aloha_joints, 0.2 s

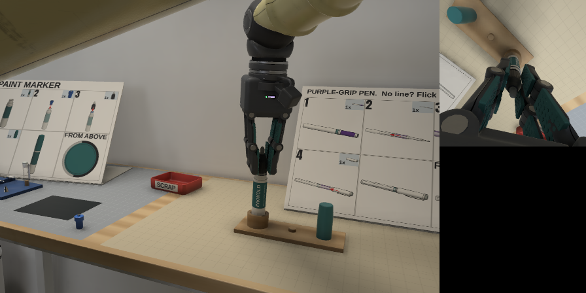R joints 118 32 73 107 -69 -75 -169, 693 -11 135, 6 10 -99, -86 51 0, 18. Torso joints 406. Camera 272 -453 269, 59 79 -18, 81 -59 2
[2.055, 0.565, 1.272, 1.869, -1.213, -1.315, -2.955, 0.16, 0.406]

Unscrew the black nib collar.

[2.050, 0.546, 1.283, 1.847, -1.202, -1.357, -2.968, 0.00, 0.406]
